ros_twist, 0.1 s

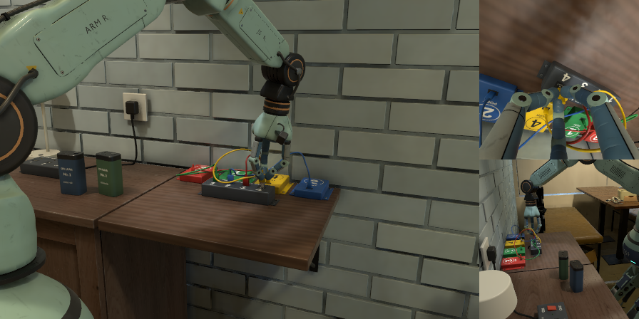R 518 -255 869, 1 14 -99, 14 98 14, 3, tips 0 -8 145, 10 5 146, -8 4 146. Base. Camera -418 -411 1159, 94 22 -26, 23 -97 1

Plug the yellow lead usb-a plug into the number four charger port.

twist: {linear: {x: 0.000, y: 0.000, z: 0.000}, angular: {x: 0.00, y: 0.00, z: 0.00}}
gripper: {position: 0.000}
thumb: {thumb_x: 0.000, thumb_y: 0.000, thumb_z: 0.000}
index: {index_x: 0.000, index_y: 0.000, index_z: 0.000}
middle: {middle_x: 0.000, middle_y: 0.000, middle_z: 0.000}
cmd_vel: {linear: {x: 0.000, y: 0.000}, angular: {z: 0.00}}
